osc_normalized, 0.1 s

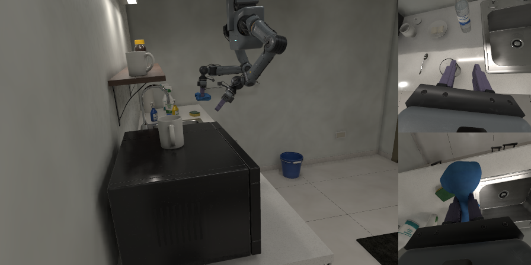R 310 -256 1105, 13 0 -99, -1 100 0, 20. L 315 376 1120, 70 15 -70, -11 -94 -31, 40. Base. Camera 666 2055 1509, -12 -95 -30, -99 15 -8

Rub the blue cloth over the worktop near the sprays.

[0.021, -0.079, -0.019, -0.006, 0.013, -0.005, 0.75, 0.000, 0.000, 0.000, 0.000, 0.000, 0.000, 0.15, 0.000, 0.000, 0.000]
